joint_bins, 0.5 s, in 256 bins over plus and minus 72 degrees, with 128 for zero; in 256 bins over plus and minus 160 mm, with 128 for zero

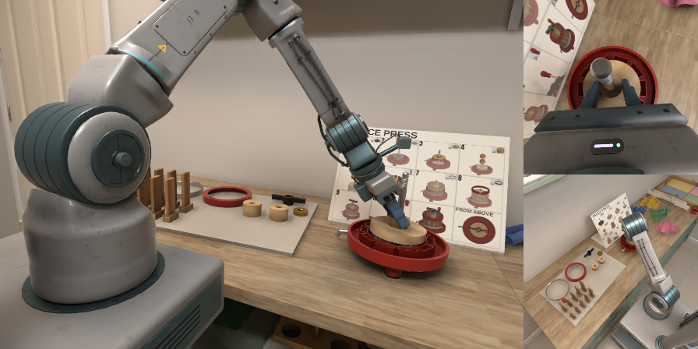R joints 6 40 -32 113 139 -4 -99, 514 -361 97, 24 -54 -81, -92 -40 0, 41. Torso joints 580. Base. Camera -193 -337 344, 89 38 -24, 41 -91 4

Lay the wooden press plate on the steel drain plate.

127 128 127 128 128 129 128 127 128 128 128 128
